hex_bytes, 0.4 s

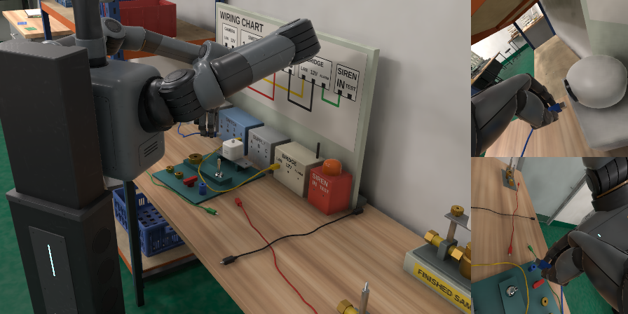R -64 558 1275, 0 100 0, -21 0 -98, 10, tips 16 32 124, 25 58 125, 6 59 124, -14 43 56. L -149 668 1706, 3 100 7, 65 4 -76, 10, tips 18 -32 124, 24 -58 125, 6 -58 124, -14 -43 56. Base. Camera 747, 1 45 89, 100 -2 0

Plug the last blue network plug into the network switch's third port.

800800800800800800FFF8008008008008008008008008008008008007FF8047FE7F280280DFFF8008008008008008008008008008008008007FF800806
